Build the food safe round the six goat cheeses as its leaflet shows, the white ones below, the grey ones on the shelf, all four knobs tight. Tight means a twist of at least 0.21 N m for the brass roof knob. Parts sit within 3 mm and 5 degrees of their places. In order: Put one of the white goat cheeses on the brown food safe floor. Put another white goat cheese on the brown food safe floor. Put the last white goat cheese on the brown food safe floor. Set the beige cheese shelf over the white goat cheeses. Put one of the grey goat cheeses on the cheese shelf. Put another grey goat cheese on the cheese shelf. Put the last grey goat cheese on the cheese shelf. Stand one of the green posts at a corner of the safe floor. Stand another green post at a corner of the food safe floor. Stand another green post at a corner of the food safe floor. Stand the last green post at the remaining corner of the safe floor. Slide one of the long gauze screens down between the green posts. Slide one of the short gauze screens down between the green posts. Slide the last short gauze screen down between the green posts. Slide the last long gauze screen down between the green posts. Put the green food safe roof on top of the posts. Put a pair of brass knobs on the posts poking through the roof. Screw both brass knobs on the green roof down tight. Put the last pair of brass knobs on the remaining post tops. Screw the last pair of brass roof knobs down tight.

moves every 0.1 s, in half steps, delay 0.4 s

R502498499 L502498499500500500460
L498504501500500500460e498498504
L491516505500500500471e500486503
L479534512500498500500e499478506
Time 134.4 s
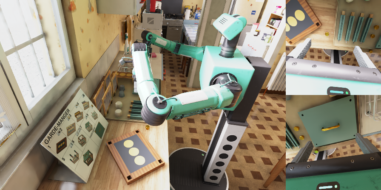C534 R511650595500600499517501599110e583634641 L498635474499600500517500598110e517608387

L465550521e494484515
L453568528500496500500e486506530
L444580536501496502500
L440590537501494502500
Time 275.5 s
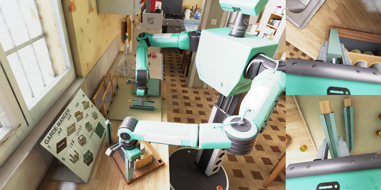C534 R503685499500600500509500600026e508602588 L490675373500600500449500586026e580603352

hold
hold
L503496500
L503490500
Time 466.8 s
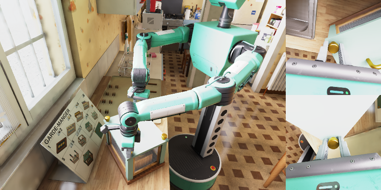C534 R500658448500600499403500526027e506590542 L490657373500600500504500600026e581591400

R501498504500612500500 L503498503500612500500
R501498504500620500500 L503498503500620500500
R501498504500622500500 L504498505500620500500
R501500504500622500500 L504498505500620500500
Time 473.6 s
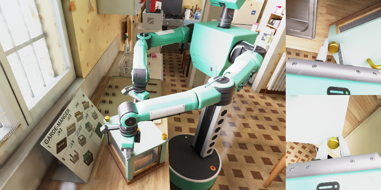C534 R500659449499600499426500567027e506590542 L490657373500600499504501600026e580591400

R503498503500568500500 L504496505500586500500
R501498504500586500500 L502496506502606499500
R501498504500592500500 L502496506502614499500
R501498504500592500500 L502496506502614499500
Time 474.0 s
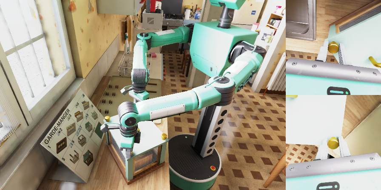C534 R500659448500600499437500578027e506590542 L490657373500600499523501597026e580591400

R501498504500592500500 L504496505502614499500
R501498504500594500500e505494491 L504496505502616499500
R501498504500594500500 L504496505502618499500
R502498506500592500500 L504496505499616498500
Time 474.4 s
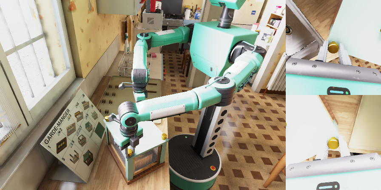C534 R500659448499600500497500600027e506590542 L490657373500600499586501551026e581592400

R502498506500592500500 L504496505499616498500
R502498506500594500500 L504496505499614498500
R502498506500594500500 L504496505499614498500
R502498506500594500500 L504496505499616498500
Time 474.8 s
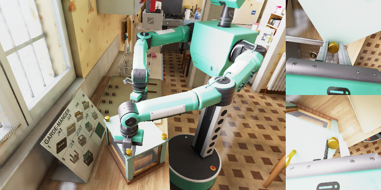C534 R499659448499600500554500584027e506589541 L490657373499600499598501479026e581591400

R502498506500592500500 L504496505499616498500
R504498505500592500500 L504496505499616498500
R504498505500592500500 L504496505500616500500
R504498505500592500500 L504496505500612500500
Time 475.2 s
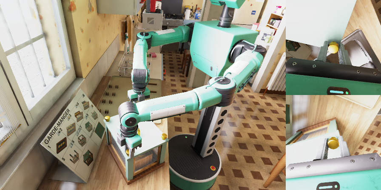C534 R499659448499600500597501523027e506589541 L490657373499600500540500408026e581591400

R504498505500582500500 L504496505500598500500
R503498503498562501500 L504498505500578500500
R503498503498536501500 L502498506500546500500
R503498503500516500500 L502498506500520500500
